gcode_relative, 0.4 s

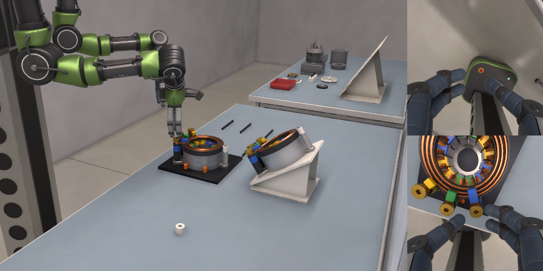R 444 -135 922, 0 0 -100, -4 -100 0, 26, tips 0 -22 145, 12 21 147, -12 21 147. L 362 259 892, 0 0 -100, 22 -98 0, 26, tips 0 22 146, 12 -21 147, -12 -21 147. Base. Camera 524 -1247 1365, 0 92 -38, 100 0 0

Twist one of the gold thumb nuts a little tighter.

T1 G91 G1 X-0.5 Y0.0 Z-18.8 A-0.1 B0.0 C-0.5 S25.7
T2 G91 G1 X0.0 Y0.0 Z0.0 A0.0 B0.0 C0.0 S25.7
